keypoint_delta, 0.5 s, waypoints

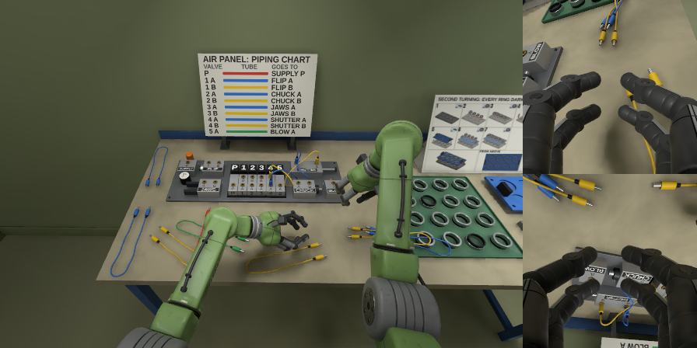R 256 563 461, -7 97 25, -97 -1 -26, 22, tips 19 -19 147, 18 19 147, -18 19 146, -18 -19 147. L 115 663 404, 85 49 21, 5 33 -94, 18, tips 18 17 147, 18 -17 147, -18 -17 146, -18 17 146. Base. Head 0 46. Camera 738, 0 72 70, 100 0 0

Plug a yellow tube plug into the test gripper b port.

R500500500t500500500i500500500m500501500r500500500 L536548499527444482516469494t500500499i500499500m500500500r500500500 B500500500
